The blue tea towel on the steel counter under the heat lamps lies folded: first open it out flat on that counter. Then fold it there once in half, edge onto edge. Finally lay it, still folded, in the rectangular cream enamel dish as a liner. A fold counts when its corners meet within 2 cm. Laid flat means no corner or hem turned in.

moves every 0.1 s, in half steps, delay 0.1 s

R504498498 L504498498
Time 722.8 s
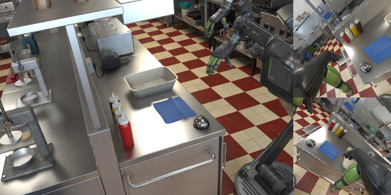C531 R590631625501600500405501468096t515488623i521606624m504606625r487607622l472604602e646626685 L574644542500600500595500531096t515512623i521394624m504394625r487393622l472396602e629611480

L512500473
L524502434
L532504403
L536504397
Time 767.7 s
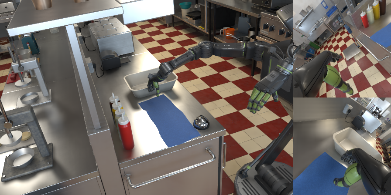C531 R489713615489599496446498584066t515506625i521587626m504587625r487588621l472589609e575656636 L598648467500600500595500531096t515512623i521394624m504394625r487393622l472396602e676637434

R491536504498520501500
R496542502498508501500
R501540502501502502500
R503536501
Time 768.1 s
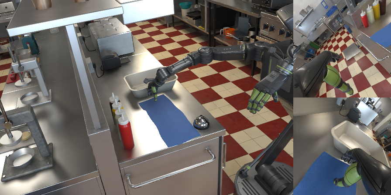C531 R486722615488599496457499590066t515506625i521587626m504587625r487588621l472589609e573662628 L598649467500600500595500531096t515512623i521394624m504394625r487393622l472396602e676637434

R502530504
R501520502
R503510501
hold
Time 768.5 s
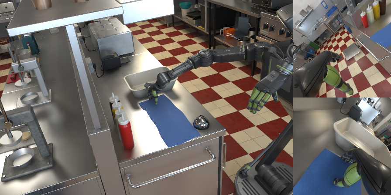C531 R486728616488599496457498590066t515506625i521587626m504587625r487588621l472589609e573666626 L598648467500600500595500531096t515512623i521394624m504394625r487393622l472396602e676637434

hold
R503500501
Rt500505500i500496500m500495500r500495500l500496500
hold
Ri500496500m500495500r500495500l500496500
Rt500504500i500496500m500495501r500495500l500496500
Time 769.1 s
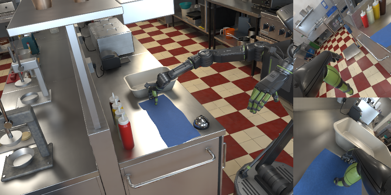C531 R486728616488599497457498590060t515509625i521584626m504585625r487584621l473585609e573666626 L598649467500600500595500531096t515512623i521394624m504394625r487393622l472396602e676637434

Rt500504500i500495500r500495500l500496500
Rt500504500i500495500m500495500r500495500l500496500
Rt500504500i500495500m500495500r500495500l500496500
Rt499504500i500495500m500495500r500495500l500496500
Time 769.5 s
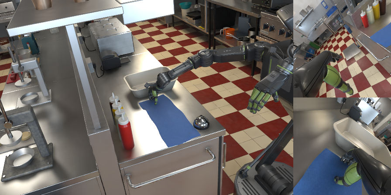C531 R486728616488599497457498590051t516513625i521579626m504580625r487579622l472581609e573666626 L598649467500600500595500531096t515512623i521394624m504394625r487393622l472396602e676637434

Rt499504500i500494500m500495500r500495500l500496500
Rt500504500i500494500m500495500r500495500l500496500
Rt500505500i500494500m500495500r500495500l500496500
Rt500505500i500494500m500496501r500495500l500496500
